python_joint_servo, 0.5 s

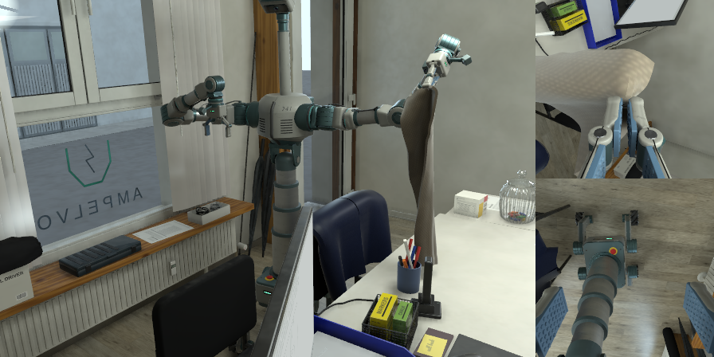R joints 94 36 -61 119 -72 115 -92, 361 -129 1174, 0 0 -100, 0 -100 0, 96. L joints 109 82 -33 59 81 -106 50, 355 718 1391, 82 -10 -56, 53 -25 81, 4. Torso joints 391. Base. Camera 1949 1033 1539, -83 -48 -27, -49 87 -4
right.servo_j([1.647, 0.633, -1.062, 2.078, -1.251, 2.012, -1.614])
right.gripper.move(0.096)
left.servo_j([1.902, 1.431, -0.582, 1.038, 1.414, -1.851, 0.869])
left.gripper.move(0.004)
torso.move(0.391)
base.move(0.000, 0.000, 0.000)

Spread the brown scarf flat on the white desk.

right.servo_j([1.646, 0.633, -1.062, 2.077, -1.252, 2.012, -1.615])
left.servo_j([1.756, 1.570, -0.626, 1.334, 1.405, -1.667, 1.221])
left.gripper.move(0.007)
